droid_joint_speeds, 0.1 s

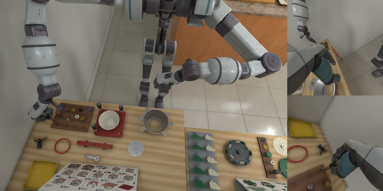R joints -40 129 8 93 67 -47 100, 654 -650 156, -14 -9 -99, 60 -80 -1, 17, tips 22 37 153, 33 75 154, 9 75 154. L joints 77 52 -75 133 85 -60 -15, 414 23 226, -2 -2 -100, 2 100 -2, 23, tips 21 -28 153, 22 -88 154, 9 -54 93. Torso joints 544. Base. Camera 996 -63 1113, -50 -2 -87, -10 99 3

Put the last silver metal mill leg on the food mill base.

[0.00, 0.00, 0.00, 0.00, 0.00, 0.00, 0.00, 0.98, 0.000, 0.000, 0.000, 0.000, 0.000, 0.000, 0.000, 0.000, 0.000, 0.00, 0.00, 0.00, 0.00, 0.00, 0.00, 0.00, 0.80, 0.000, 0.000, 0.000, 0.000, 0.000, 0.000, 0.000, 0.000, 0.000, 0.000, 0.000, 0.000, 0.00]
